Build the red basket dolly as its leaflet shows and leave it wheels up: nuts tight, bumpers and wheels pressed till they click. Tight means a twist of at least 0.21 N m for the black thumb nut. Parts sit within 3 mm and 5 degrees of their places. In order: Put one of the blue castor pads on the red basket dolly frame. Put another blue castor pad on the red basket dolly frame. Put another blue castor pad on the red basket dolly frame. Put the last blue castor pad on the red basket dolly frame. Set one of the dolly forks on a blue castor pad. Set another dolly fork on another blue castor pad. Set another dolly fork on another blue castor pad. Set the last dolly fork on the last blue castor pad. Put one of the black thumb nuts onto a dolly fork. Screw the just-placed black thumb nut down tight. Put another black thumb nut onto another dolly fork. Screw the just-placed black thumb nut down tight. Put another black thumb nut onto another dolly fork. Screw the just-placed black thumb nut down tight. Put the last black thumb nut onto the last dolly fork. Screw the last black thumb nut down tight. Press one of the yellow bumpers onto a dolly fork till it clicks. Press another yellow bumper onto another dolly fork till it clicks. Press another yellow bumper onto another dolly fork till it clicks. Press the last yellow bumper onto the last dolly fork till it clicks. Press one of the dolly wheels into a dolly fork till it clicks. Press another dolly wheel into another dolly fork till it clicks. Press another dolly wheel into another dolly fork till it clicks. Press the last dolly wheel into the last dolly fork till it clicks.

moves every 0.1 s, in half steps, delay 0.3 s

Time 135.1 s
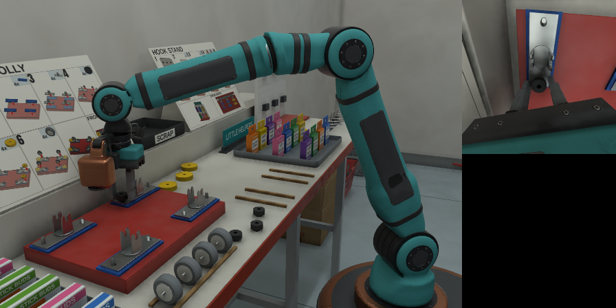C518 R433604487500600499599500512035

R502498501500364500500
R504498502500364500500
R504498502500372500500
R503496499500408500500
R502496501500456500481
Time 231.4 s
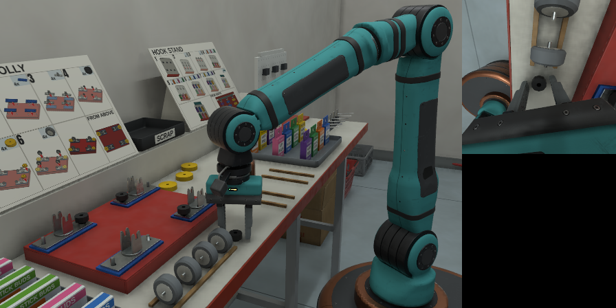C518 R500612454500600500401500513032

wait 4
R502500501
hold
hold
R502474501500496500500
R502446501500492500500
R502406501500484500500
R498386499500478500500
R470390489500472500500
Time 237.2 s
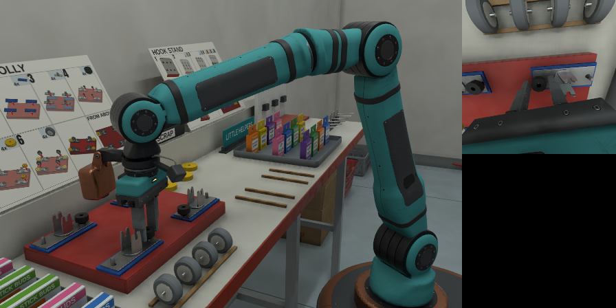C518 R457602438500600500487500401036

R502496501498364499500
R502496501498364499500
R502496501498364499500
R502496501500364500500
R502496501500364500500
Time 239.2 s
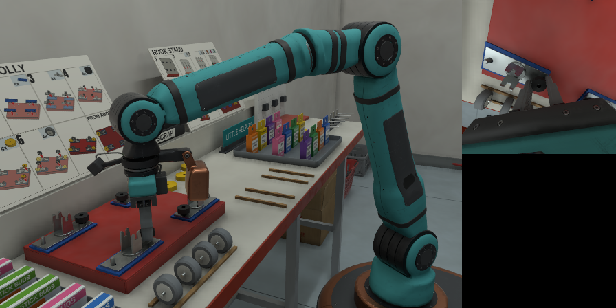C518 R457602438501600500505500600028

R502498501500638500500
R502498501500636500500
R502498501500636500500
R502498501500636500500
R502498501500638500500
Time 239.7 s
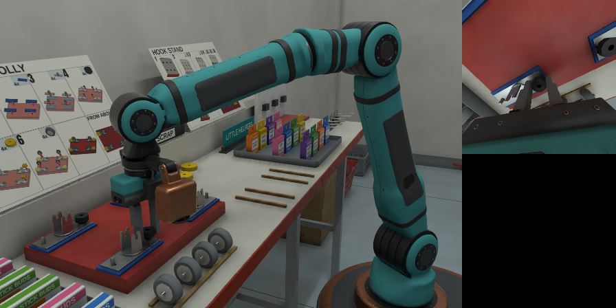C518 R457602438501600499589500546028

R502498501500638500500
R502498501500638500500
R502498501500636500500
R502498501500636500500
R502498501500636500500
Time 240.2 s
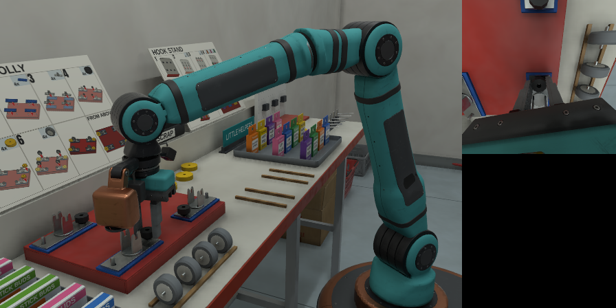C518 R457602438500600499590500456028

R502498501500636500500
R502498501500638500500
R502498501500638500500
R502498501500638500500
R502498501500636500500
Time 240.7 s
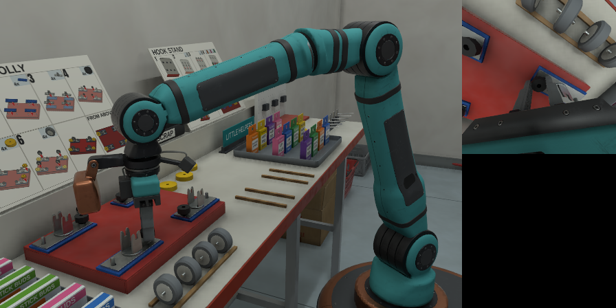C518 R457602438499600500497500400028

R502498501500636500500
R502498501500636500500
R502498501500638500500
R502498501500638500500
R502498501500636500500
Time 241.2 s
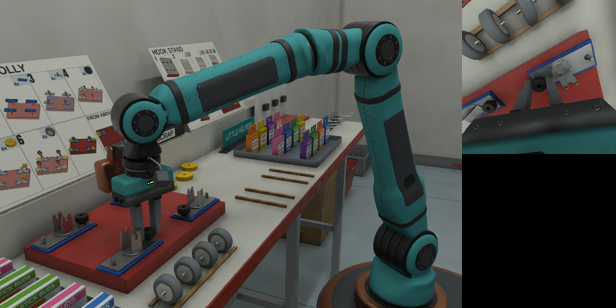C518 R457602438500600500413500451028

R502498501500636500500
R502498501500636500500
R502498501500630500500
R502498501500592500500
hold
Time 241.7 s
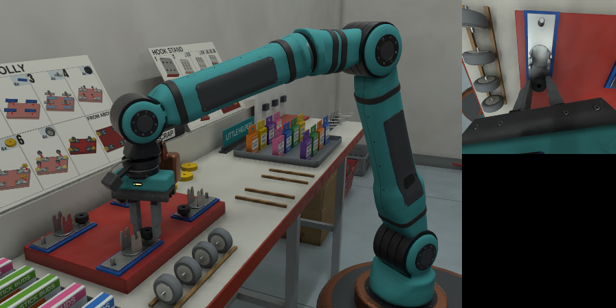C518 R457602438500600501409500541028

hold
R502498501500502500500
hold
R502498501500492500514
R502498501500456500508
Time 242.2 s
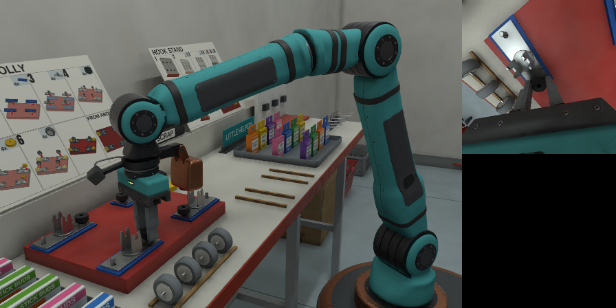C518 R457602438501600500432500573028

R504496502500412500500
R504496502500380500500
R504496502500366500500
R502496501499364502500
R502496501499362502500
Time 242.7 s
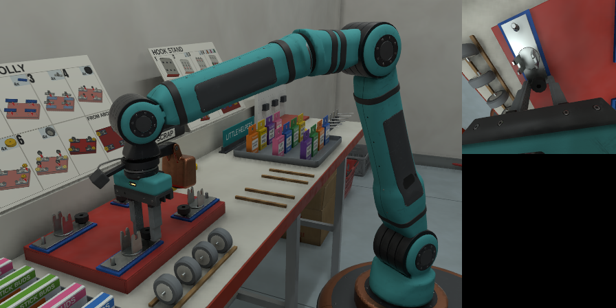C518 R457602438501600501408500540036

R502496501499362502500
R502498501500362500500
R502498501500364500500
R502496501500364500500
R504496502500364500500
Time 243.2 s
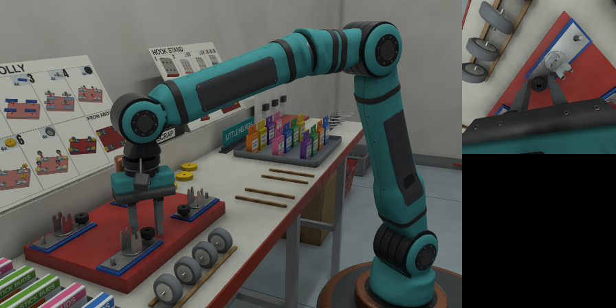C518 R457602438500600500419500441036

R504496502499364502500
R504498500497364501500
R502496501498364499500
R502496501500362500500
R502496501500362500500
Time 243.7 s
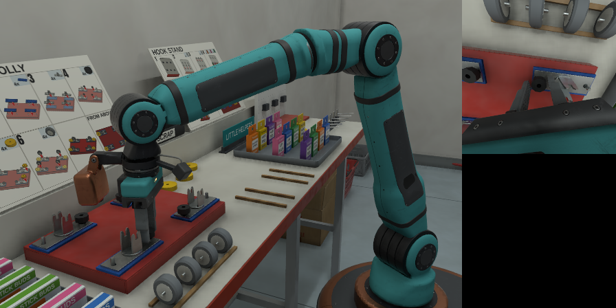C518 R457602438500600500519500402036

R502498501500362500500
R502498501498364499500
R502498501498364499500
R502496501498364499500
R504496502500364500500
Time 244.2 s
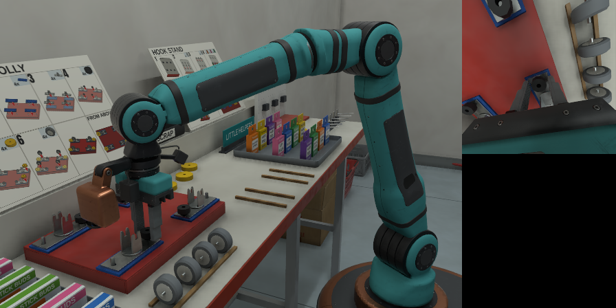C518 R457603438500600500594500467036

R502496501500364500500
R502498501500364500500
R502496501500362500500
R502498501500362500500
R504496502500362500500
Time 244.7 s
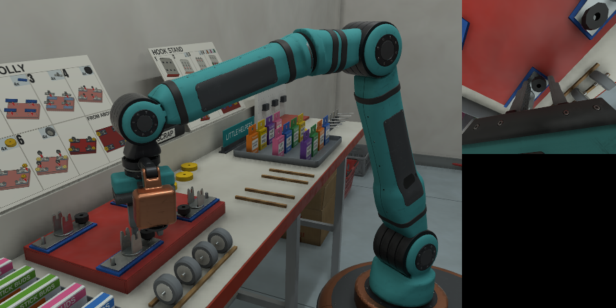C518 R457602438500600500577500564036

R502496501500364500500
R502496501500372500500
R502496501500408500500
R503498499500456500481
R504498500500528500500
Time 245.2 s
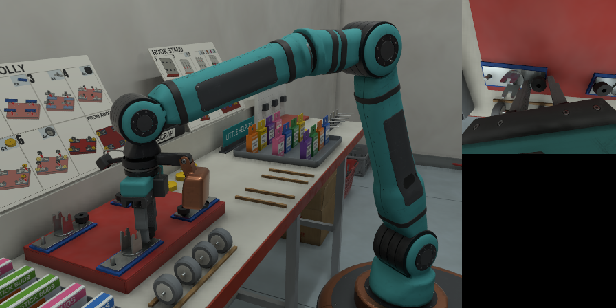C518 R457602438500600500487500599036

R504498502502586501500
R502498501500624500500
R502498501500636500500
R502498501500638500500
R502498501500638500500
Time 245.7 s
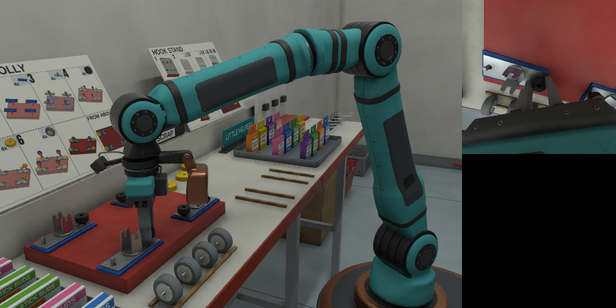C518 R457602438500600500515500599026

R502498501500638500500
R502498501500636500500
R502498501500636500500
R502498501500636500500
R502498501500638500500
